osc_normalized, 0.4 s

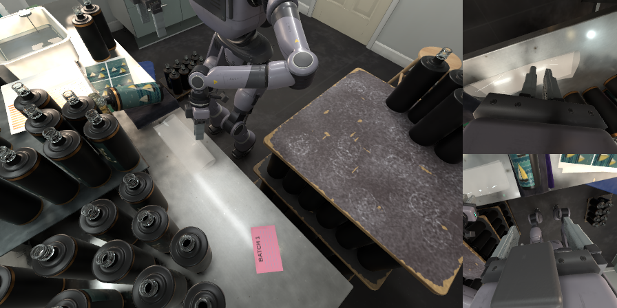R 401 47 299, 0 0 -100, 0 -100 0, 94. L 462 346 62, 26 16 -95, 38 89 26, 17. Camera 692 775 705, -35 -39 -85, -76 65 2

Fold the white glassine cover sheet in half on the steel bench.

[0.000, 0.000, 0.000, 0.000, 0.000, 0.000, -1.00, 0.055, 0.046, -0.017, -0.266, 0.264, 0.524, 0.72]
